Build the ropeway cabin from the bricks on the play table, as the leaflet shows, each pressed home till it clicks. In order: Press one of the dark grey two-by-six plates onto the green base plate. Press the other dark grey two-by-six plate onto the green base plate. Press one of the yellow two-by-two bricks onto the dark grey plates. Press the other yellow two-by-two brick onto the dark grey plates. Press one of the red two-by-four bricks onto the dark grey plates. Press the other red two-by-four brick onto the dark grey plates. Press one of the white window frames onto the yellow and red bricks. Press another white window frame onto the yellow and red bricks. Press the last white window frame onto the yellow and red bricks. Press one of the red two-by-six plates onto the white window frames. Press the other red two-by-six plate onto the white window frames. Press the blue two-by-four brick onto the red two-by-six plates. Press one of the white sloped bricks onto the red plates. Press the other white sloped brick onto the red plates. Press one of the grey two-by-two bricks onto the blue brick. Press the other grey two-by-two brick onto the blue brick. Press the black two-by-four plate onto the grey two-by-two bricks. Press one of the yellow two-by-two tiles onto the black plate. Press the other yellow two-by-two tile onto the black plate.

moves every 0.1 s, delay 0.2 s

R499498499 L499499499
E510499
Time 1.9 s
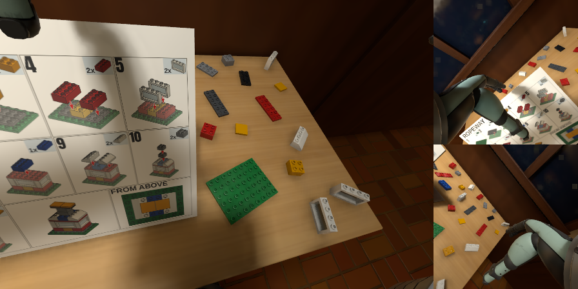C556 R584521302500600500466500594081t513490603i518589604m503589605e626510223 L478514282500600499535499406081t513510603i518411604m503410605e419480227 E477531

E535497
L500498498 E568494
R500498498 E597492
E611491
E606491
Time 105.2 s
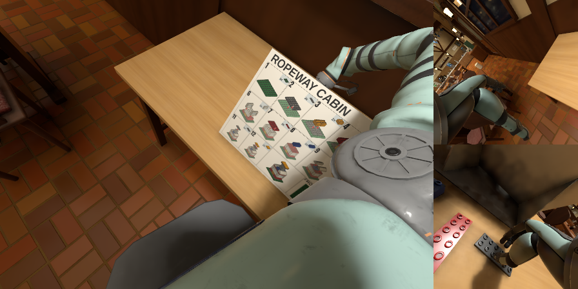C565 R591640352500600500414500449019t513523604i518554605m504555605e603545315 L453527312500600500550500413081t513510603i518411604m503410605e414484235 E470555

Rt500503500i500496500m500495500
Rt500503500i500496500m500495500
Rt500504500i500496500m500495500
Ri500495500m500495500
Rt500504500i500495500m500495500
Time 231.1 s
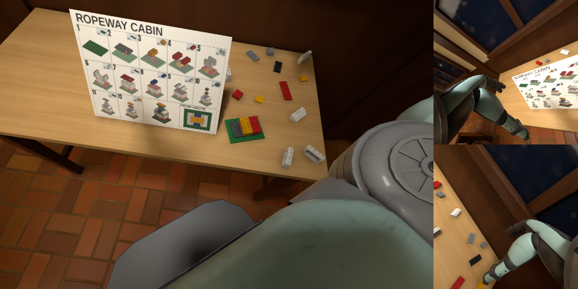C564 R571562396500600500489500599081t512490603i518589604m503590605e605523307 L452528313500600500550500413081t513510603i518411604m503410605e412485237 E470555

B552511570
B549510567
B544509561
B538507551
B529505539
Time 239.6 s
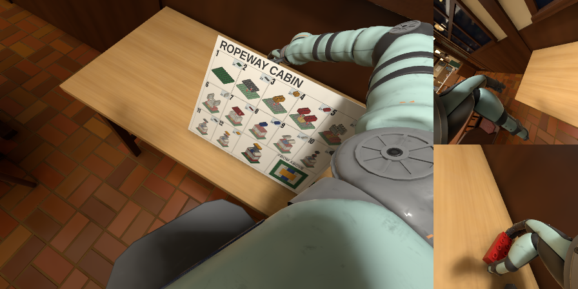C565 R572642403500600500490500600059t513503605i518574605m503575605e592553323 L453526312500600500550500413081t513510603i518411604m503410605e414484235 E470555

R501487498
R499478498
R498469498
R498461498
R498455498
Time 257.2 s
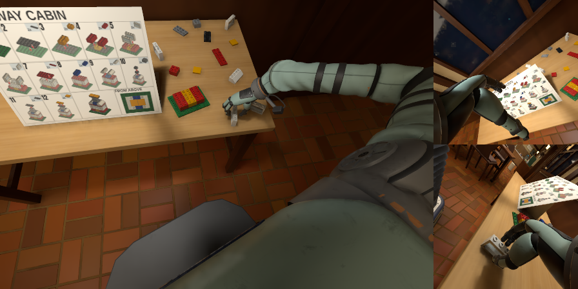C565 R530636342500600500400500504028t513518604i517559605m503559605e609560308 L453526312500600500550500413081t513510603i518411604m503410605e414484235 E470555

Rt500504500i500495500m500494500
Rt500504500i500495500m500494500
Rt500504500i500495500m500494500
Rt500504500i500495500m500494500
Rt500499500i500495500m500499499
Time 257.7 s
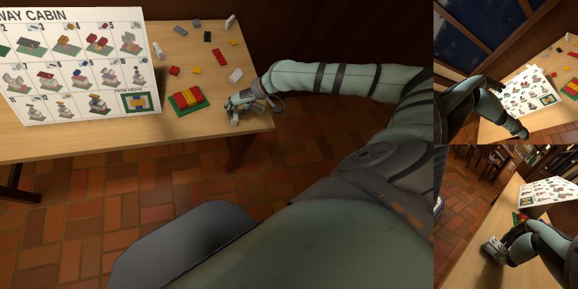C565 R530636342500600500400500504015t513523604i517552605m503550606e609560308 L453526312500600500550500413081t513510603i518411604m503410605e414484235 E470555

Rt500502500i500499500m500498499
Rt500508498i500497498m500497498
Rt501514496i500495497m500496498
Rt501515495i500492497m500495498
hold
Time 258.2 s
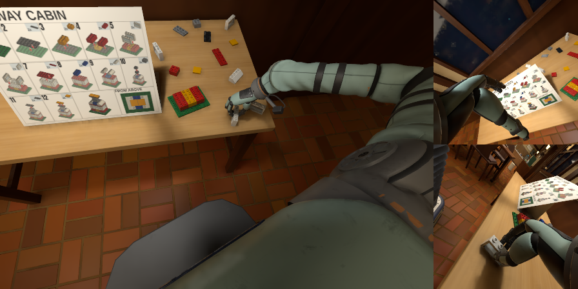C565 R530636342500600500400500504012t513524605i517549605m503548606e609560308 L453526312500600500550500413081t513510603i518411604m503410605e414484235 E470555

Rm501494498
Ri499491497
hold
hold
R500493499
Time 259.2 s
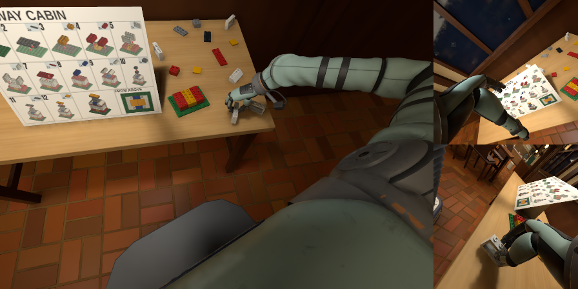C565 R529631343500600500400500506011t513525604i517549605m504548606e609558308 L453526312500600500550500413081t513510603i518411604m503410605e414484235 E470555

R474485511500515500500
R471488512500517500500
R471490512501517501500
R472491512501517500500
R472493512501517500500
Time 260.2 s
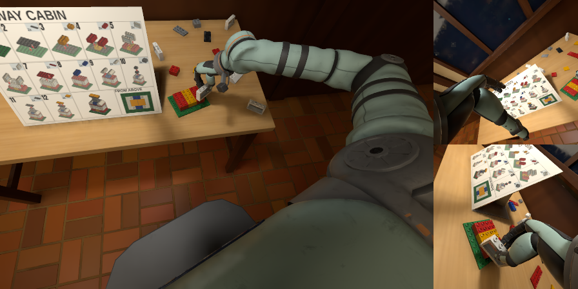C565 R501622357500600501420499561011t513525604i517549605m504548606e592568320 L453526312500600500550500413081t513510603i518411604m503410605e414483235 E470555

R476503510502515500500
R479502508501512500500
R485501506501508500500
R491501503501505499500
R496500500501503500500
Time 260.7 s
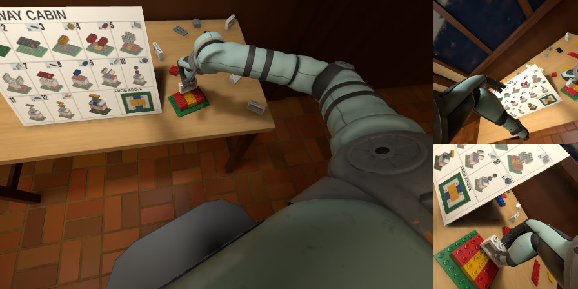C565 R488624363500600502440498580011t513525604i517549605m504548606e575577324 L454526312500600500550500413081t513510603i518411604m503410605e415483235 E470555

hold
R500498499500500500500
R500499499
hold
R500500499
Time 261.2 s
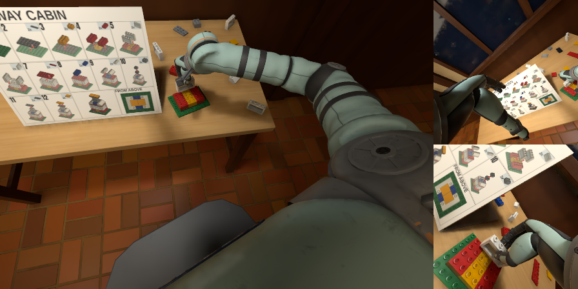C565 R486625364501600503443498582011t513525604i517549605m504548606e572579325 L454526312500600500550500413081t513510603i518411604m503410605e415483235 E470555

R500502499501500499500
R500504498
R500503498501500499500
R500501499
hold
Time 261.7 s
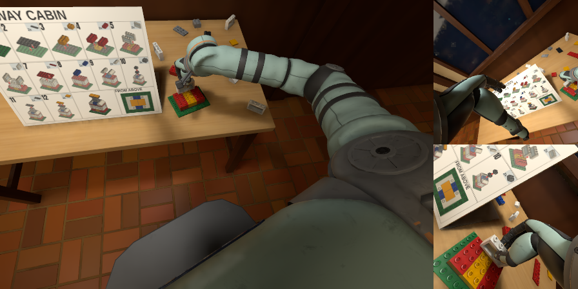C565 R486627364502600504443498582011t513525604i517549605m504548606e572580325 L454526312500600500550500413081t513510603i518411604m503410605e415483235 E470555

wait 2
R500498498
R500499498500501501500
R501500498
R500500498
R500501499
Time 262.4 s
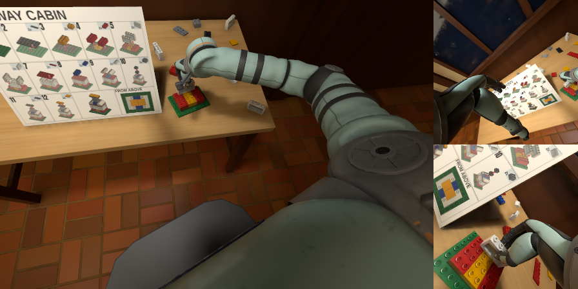C565 R486627364501600504443497582011t513525604i517549605m504548606e572580324 L454526312500600500550500413081t513510603i518411604m503410605e415483235 E470555

R499502499
hold
hold
Rt500509498m500496498
Rt500506499m500497499
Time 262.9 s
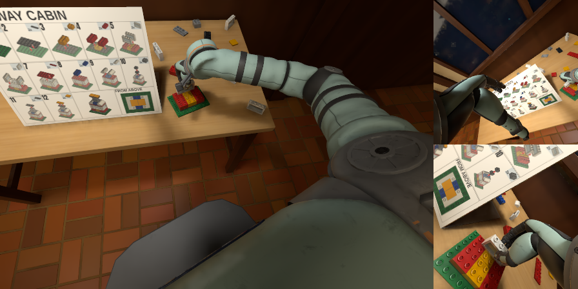C565 R486628364501600504444497583005t513529603i517546604m504546605e571581324 L453526312500600500550500413081t513510603i518411604m503410605e415484235 E470555

Rt501508497i500495498m500496498
R500499498t501513495i500492497m500495498
R500500499i500491496m500495497
R500500499t501514495i499490496m500494497
R500501499m500493497
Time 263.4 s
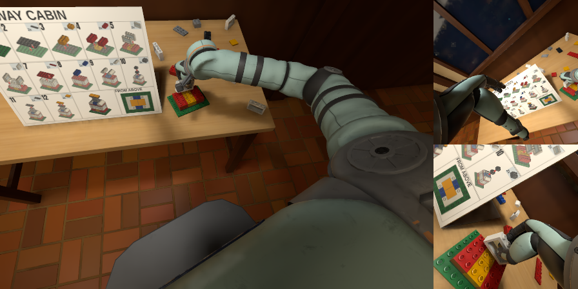C565 R486629363501600504444497583000t513533602i517544603m504544604e571581324 L454526312500600500550500413081t513510603i518411604m503410605e415483235 E470555

R500501499t502515494
Ri500490496
R500500499
hold
hold
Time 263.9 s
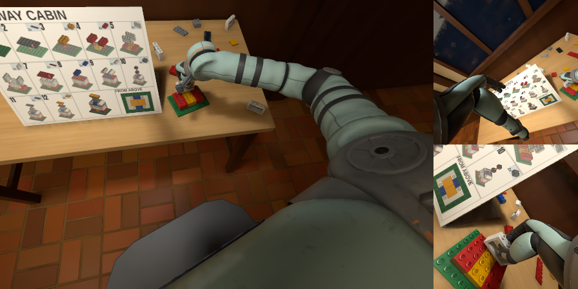C565 R486629364501600504444497583000t513533603i516544604m503543604e571581324 L454526312500600500550500413081t513510603i518411604m503410605e415483235 E470555

R500500499502500498500
R500500499505501497500
R499500499506501497500
R499501499506501497500
R499500499506501497500
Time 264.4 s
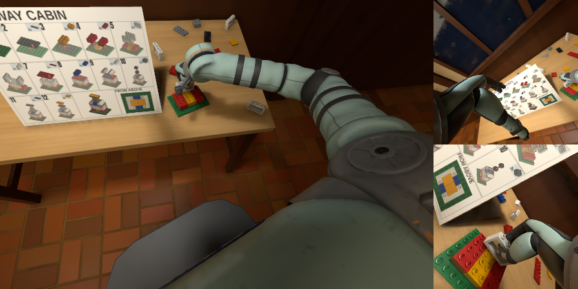C565 R486630364504600508444496583000t514533603i517544604m503543604e570582324 L453526312500600500550500413081t513510603i518411604m503410605e415483235 E470555

R499500498505501497500
R499500498503501498500
R500499499
Rt500515493i500489495m501495498
hold
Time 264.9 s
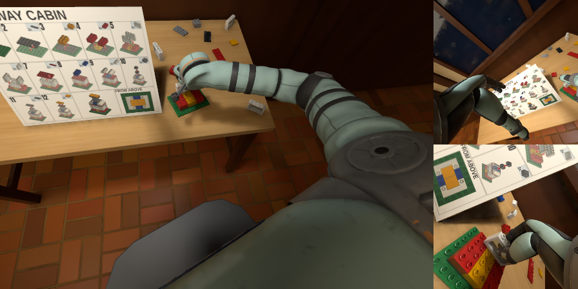C565 R486630364509598517445491583000t514533603i517544604m503542604e568584323 L453526312500600500550500413081t513510603i518411604m503410605e415483235 E470555

hold
R500499499501499500500
R499499499501498500500
R499498499501498500500
hold
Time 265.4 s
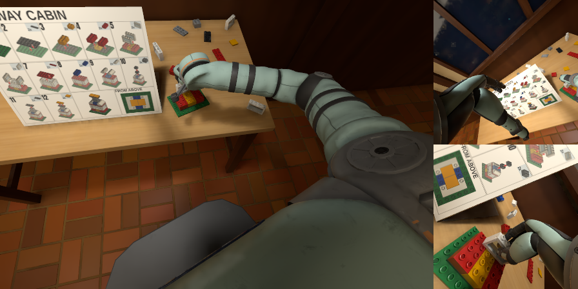C565 R486630364509598518445490583000t513533603i519542604m503543605e568584323 L453526312500600500550500413081t513510603i518411604m503410605e415483235 E470555

hold
R500498500501503500500t502515494i497492496
R500497500503506500500t501513496i497493497m501495498
R499497499503507501500t501511496i498494497m501496498
R499498498503507501500t501510496i499494497
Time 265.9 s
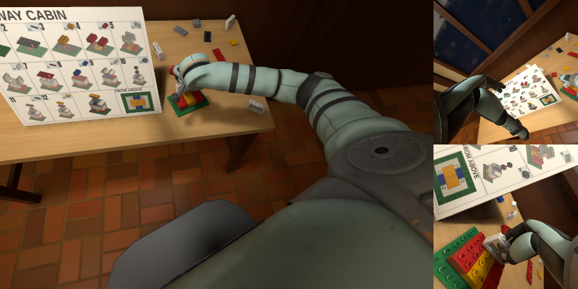C565 R486630364509598519445489583000t513533603i519542604m503543605e568584323 L454526312500600500550500413081t513510603i518411604m503410605e415483235 E470555

R499498498502506500500t501509496i500495497m500497498
R500498499501504500500t501509497i500495498
R500498499501502500500t501508497
hold
hold
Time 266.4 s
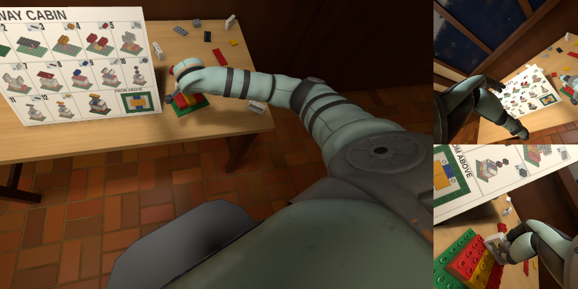C565 R486630364511597521455486588000t513533603i517543603m504543605e566587322 L454526312500600500550500413081t513510603i518411604m503410605e415483235 E470555

R500498499500498498500t501507498
R500499499500496497500
R500499499500496497500
R500499499500497497500
R500498498500498498500
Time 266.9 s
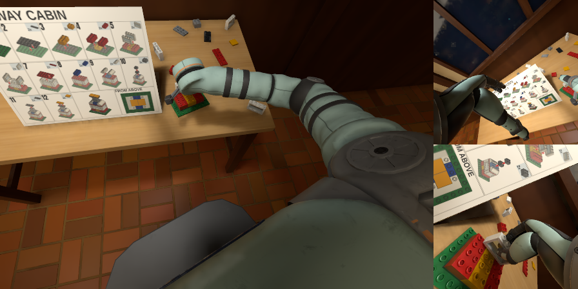C565 R486630364513597522452486587000t513532603i518543604m503543605e565587322 L454526312500600500550500413081t513510603i518411604m503410605e415483235 E470555

R500498498
hold
hold
R499499499499500500500
hold
R500499499
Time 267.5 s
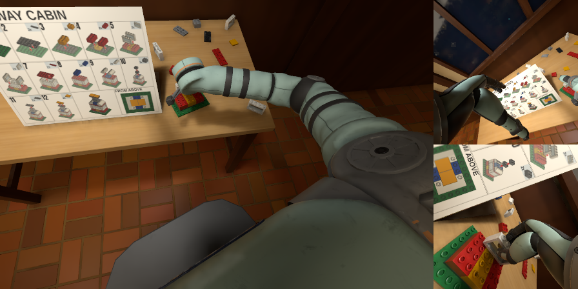C565 R486630364515596523449488585000t513532603i518543604m503543605e565587322 L454526312500600500550500413081t513510603i518411604m503410605e415483235 E470555

R500500499
R500500499
R500500499t501509497m500497499
R500501499
R499502499
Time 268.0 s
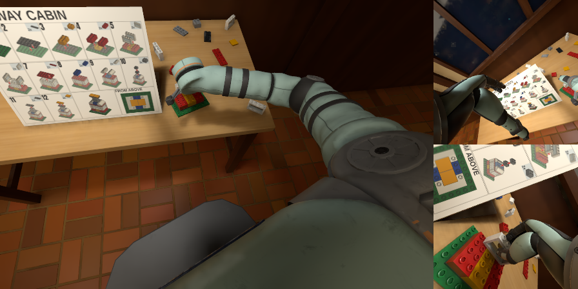C565 R486631364515597522449489585000t513532603i518543604m503543605e565587322 L454526312500600500550500413081t513510603i518411604m503410605e415483235 E470555

hold
hold
R500502499t502510496i499494497m501496498
R500503499t503514494i499491496m501494497
R500503499
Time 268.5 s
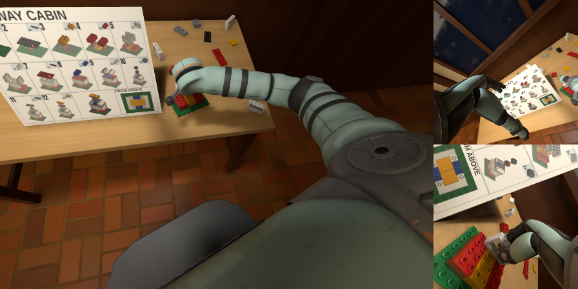C565 R485631364515596522449488585000t513533603i518543604m503543605e564587323 L453526312500600500550500413081t513510603i518411604m503410605e415484235 E470555

R500504499
Rm500495498
R500504500
R500505500
R500505499
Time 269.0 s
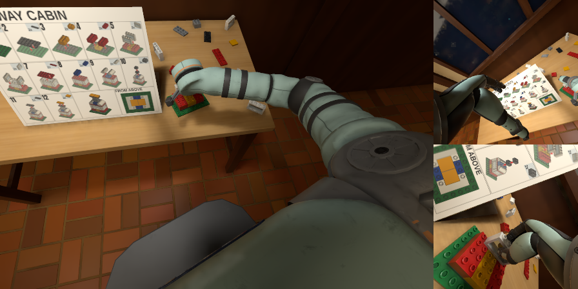C565 R485632364515596522449488585000t512533602i517543604m504543605e564587323 L453526312500600500550500413081t513510603i518411604m503410605e415484236 E470555

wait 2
R500503500t503510496i500494498m500496498
R500502500t501504499i500498499m500499499
R501501500t500499500i500501500m500501500
Rt500499500i500501500
Rt500498500i500502500m500502500
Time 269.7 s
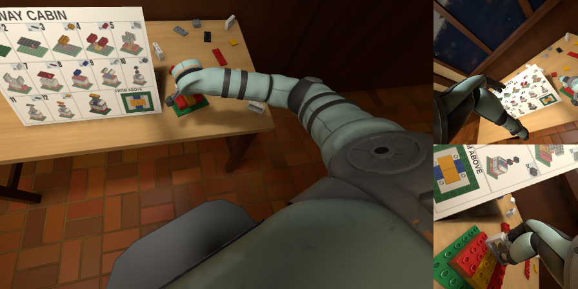C565 R485632364515597522449488585000t512533602i517543604m504543605e564587323 L453526312500600500550500413081t513510603i518411604m503410605e414484236 E470555

Rt500498500i500503500m500503500
Rt500494500i500507500m500508500
Rt501487501i500513501m500513500
Rt501485501i500516501m500514500
R500498499t501489501i501512501m500512500
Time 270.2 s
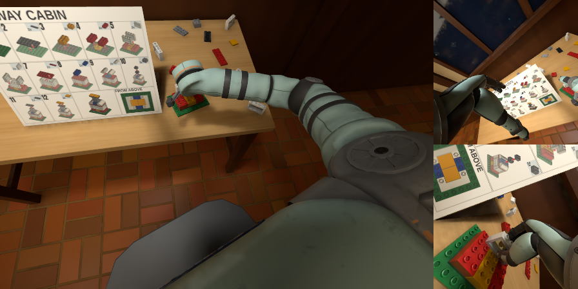C565 R486633364515597522449489585008t512528603i517548604m504549605e565588322 L454526312500600500550500413081t513510603i518411604m503410605e415483235 E470555

Rt500494501i501507501
Rt500498501
R500498499i500502500m500502500e499496502
R500494499498500501500t500494500i500507500m500507500
R500489500497500503500t500488500i500512500m500512500
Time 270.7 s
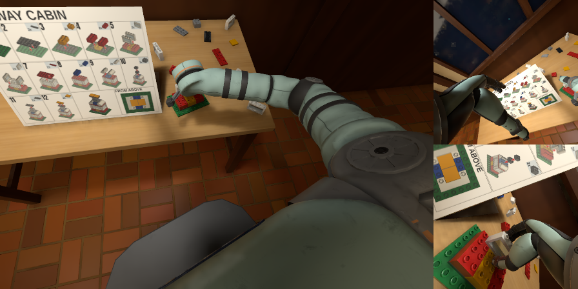C565 R486633364515597522449489585036t512515604i518563605m504563605e565588322 L454526312500600500550500413081t513510603i518411604m503410605e415483235 E470555

R504484499495500504500t500483500i500516500m500516500
R510479498492499505500t500482500i500516500m500517500
R519478497491497506500
R528480495491495506500i500506500
R537485493492493505500
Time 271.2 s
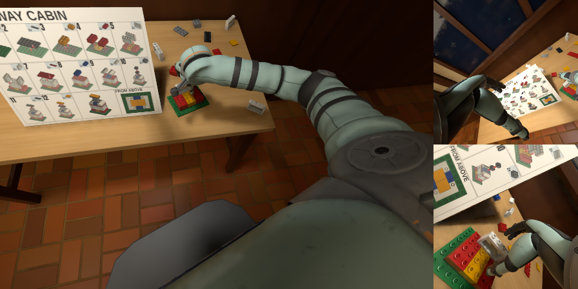C565 R489626364508599512449493586073t512496605i518582606m504582605e569583324 L453526312500600500550500413081t513510603i518411604m503410605e415483235 E470555

R543491491493491503500
R546497491495488502500
R546501492497487501500
R547503492499486500500
R547504491499485500500
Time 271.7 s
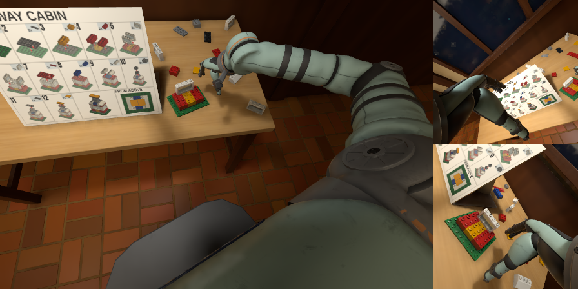C565 R510621360500600501435499576081t512493604i518586605m504586605e593570319 L453526312500600500550500413081t513510603i518411604m503410605e414484235 E470555

R547504490499485500500
R548504490500486500500
R547506491500486500500
R545507492499486499500
R538508494500489499500
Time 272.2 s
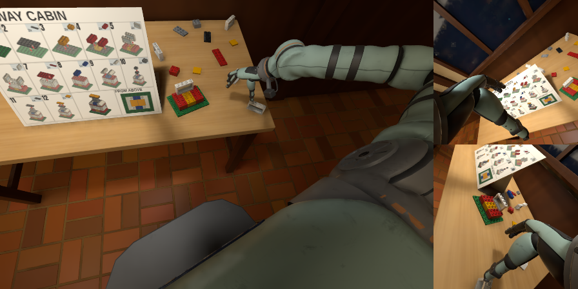C565 R535624355499600500417499555081t512493604i518586605m504586605e610551308 L453526312500600500550500413081t513510603i518411604m503410605e414484235 E470555

R529508496500492500500
R518507497500495500500
R509505497500497500500
R503502498
hold
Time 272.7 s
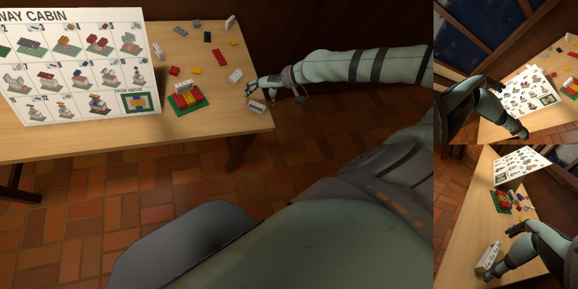C565 R551629353499600500409499541081t512493604i518586605m504586605e614542302 L453526312500600500550500413081t513510603i518411604m503410605e414484235 E470555

hold
R500504499
R500510499
R500512500
R500511501
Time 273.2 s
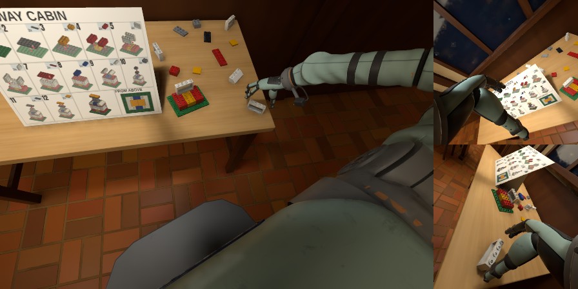C565 R551631353499600500409499540081t512493604i518586605m504586605e615544302 L453526312500600500550500413081t513510603i518411604m503410605e414484235 E470555

R499509500
R499506499
hold
R500499498
hold
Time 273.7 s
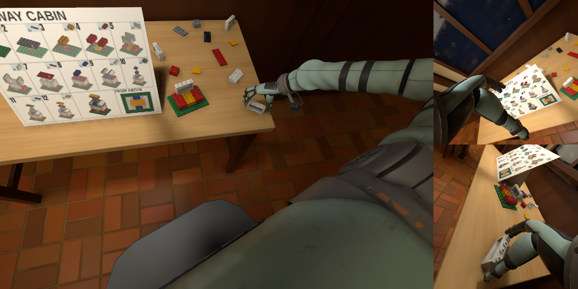C565 R551637354499600500409499540081t512493604i518586605m504586605e614551302 L453526312500600500550500413081t513510603i518411604m503410605e414484235 E470555

hold
R500499499t500503500i500499500m500497500
R500500499t500506500i500497500m500495500
Ri500497500m500495500
Rt500505500i500496500m500495500
Rt500505500i500496500m500495500
Rt500506500i500496500m500495500
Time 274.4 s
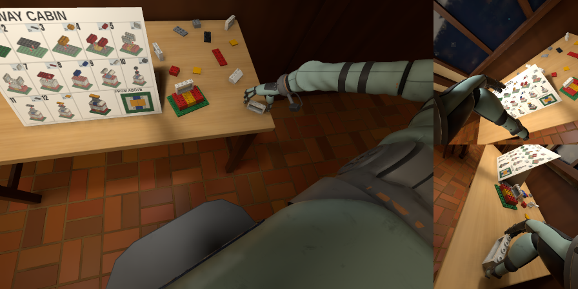C565 R551637354499600500409499540072t513498604i518583606m504582605e614551302 L453526312500600500550500413081t513510603i518411604m503410605e414484235 E470555

Rt500505500i500497500m500495500
Rt500505500i500497500m500495500
Rt500500501i500497500m500500501
Ri500497500
Rt500504500i500501500m500499500
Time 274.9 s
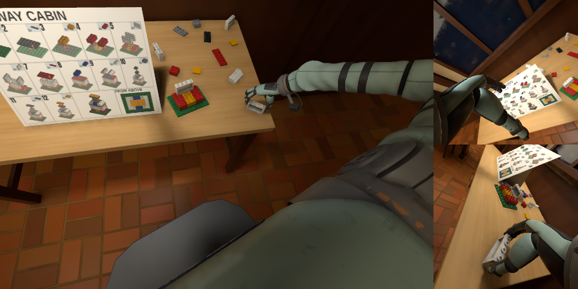C565 R551637354499600500409499540061t513503604i518577606m504576605e614551302 L453526312500600500550500413081t513510603i518411604m503410605e414484235 E470555

Rt500511499i500497500m500496499
Rt501517499i500493500m500494499
Rt501516499i500490500m500493499
Rt501516499i500490500m500492499
hold
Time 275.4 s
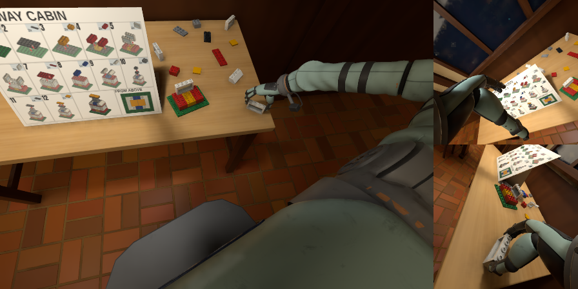C565 R551637354499600500409499540059t513505604i518577605m503577605e614551302 L453526312500600500550500413081t513510603i518411604m503410605e414484235 E470555

hold
hold
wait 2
R500493498
R499487498500499499500
R494482499500497499500
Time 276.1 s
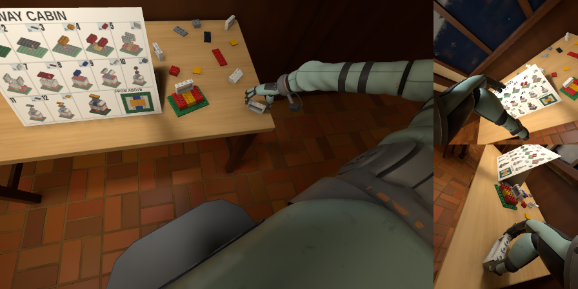C565 R551637354499600500409499540059t513505604i518576605m503576605e614551302 L453526312500600500550500413081t513510603i518411604m503410605e414484235 E470555

R487479500500495500500
R479480499500491500500
R472483498500487500500
R467486498500485500500
R464489499500484500500
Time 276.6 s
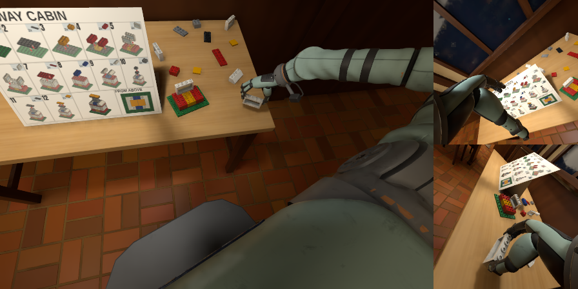C565 R544628354500600500405500530058t513505604i518576605m503576605e613548304 L453526312500600500550500413081t513510603i518411604m503410605e414484235 E470555

R462493499500483500500
R461495499500483500500e476524521
R461495499500483501500i498488500m501499500
R462496498500483501500
R462498498500483500500
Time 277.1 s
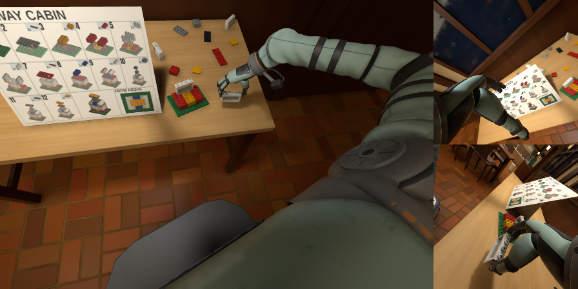C565 R524624353501600500400501499055t513506604i519577605m503571605e604559313 L453526312500600500550500413081t513510603i518411604m503410605e414483235 E470555

R462500498499483500500
R463502498499483500500
R463501499499483500500
R467500499499485500500
R473500499500488500500
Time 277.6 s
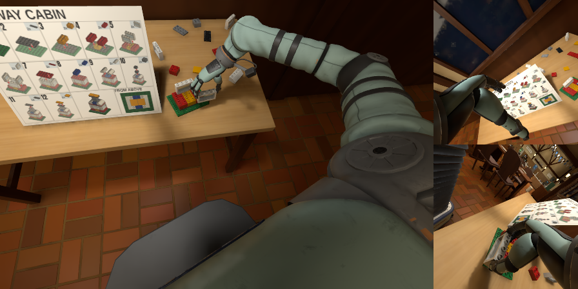C565 R503625353500600498406500466056t512506604i519577605m503572605e586570323 L453526312500600500550500413081t513510603i518411604m503410605e415483235 E470555

R481500499500492500500
R489499499500495500500
R495498499
R499498498501499500500
hold
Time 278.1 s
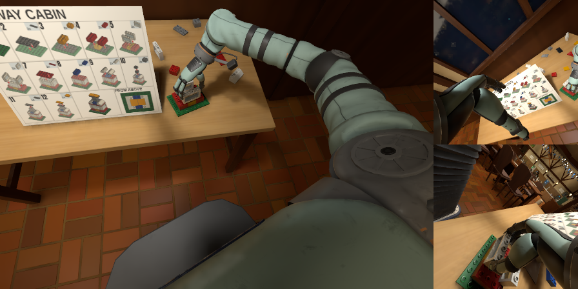C565 R492626353501600497414499450056t512506604i518577605m503572605e571573327 L454526311500600500550500413081t513510603i518411604m503410605e415483235 E470555

hold
R500501501500502500500
R500503502499503499500
R500503503499503499500
R500503503499503499500
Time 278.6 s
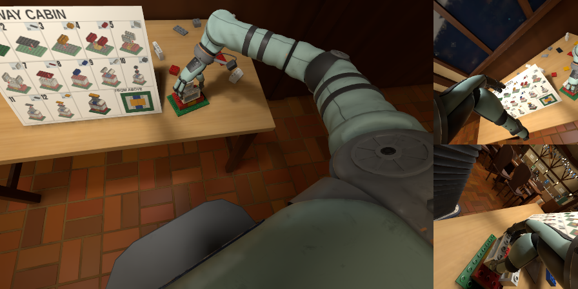C565 R492627353501600497413500451056t512506604i518577605m503572605e570574328 L454526312500600500550500413081t513510603i518411604m503410605e415483235 E470555

hold
hold
hold
R500498498501500501500
hold
R500497498
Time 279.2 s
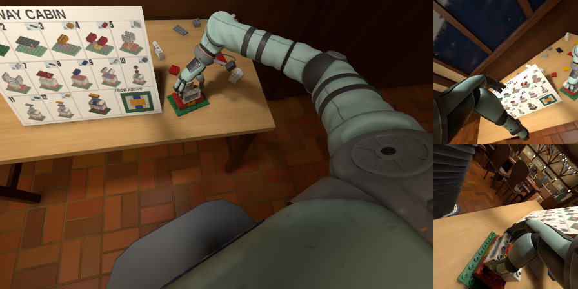C565 R492628354502600495412500453056t512506604i518577605m503572605e569574327 L454526312500600500550500413081t513510603i518411604m503410605e415483235 E470555

hold
Ri497488500m502499501
hold
hold
R499499499
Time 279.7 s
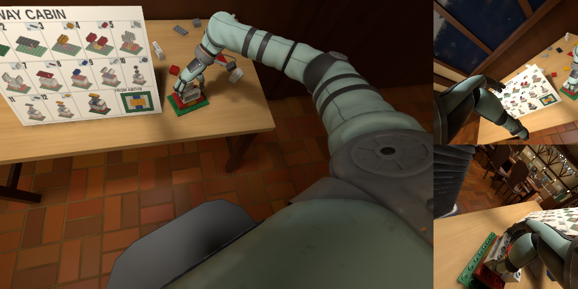C565 R492628354501600496412499453056t512506604i518577605m503572605e570574327 L454526312500600500550500413081t513510603i518411604m503410605e415483235 E470555

hold
R500500499
R500501498
hold
R500501498
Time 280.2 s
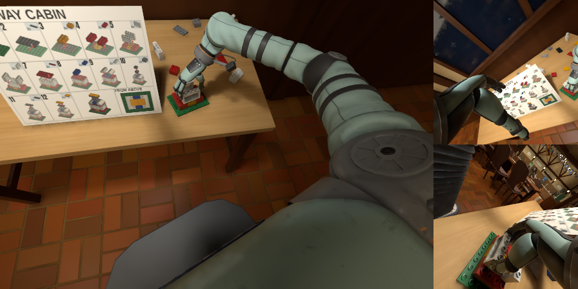C565 R492628354501600496412499453056t512506604i517577605m503572606e570575327 L454526312500600500550500413081t513510603i518411604m503410605e415483235 E470555

R500502499
R500502499
hold
hold
R500503498t502520498i499484500m501498500
